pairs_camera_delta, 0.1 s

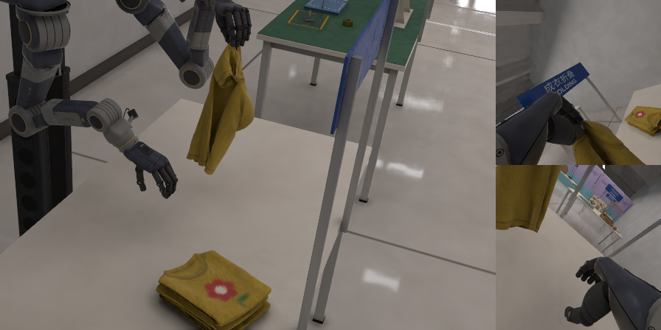R -241 61 1731, 3 88 46, 97 10 -24, 60, tips 15 9 124, 21 84 125, 4 84 125, -13 85 122, -27 87 110. L -42 -325 1740, 17 98 -11, -39 17 91, 0, tips 18 -45 122, 18 -56 126, 4 -50 124, -12 -47 122, -28 -49 110. Base. Camera 1051, 11 -86 -50

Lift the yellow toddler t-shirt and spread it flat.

R: position x=+1 y=-1 z=+1 rotation rx=+0.8 ry=+0.1 rz=+0.0 grip=-1 thumb thumb_x=+0 thumb_y=+2 thumb_z=+0 index index_x=+0 index_y=-2 index_z=+0 middle middle_x=+0 middle_y=-1 middle_z=+0 ring ring_x=+1 ring_y=-1 ring_z=+0 little little_x=+0 little_y=-1 little_z=+0 | L: position x=+0 y=+0 z=+0 thumb thumb_x=+1 thumb_y=-23 thumb_z=-12 index index_x=+2 index_y=+19 index_z=-8 middle middle_x=+0 middle_y=+6 middle_z=-3 ring ring_x=+0 ring_y=+0 ring_z=+0 little little_x=+0 little_y=+0 little_z=+0 | base forward=+0 left=+0 turn_left=+0.0
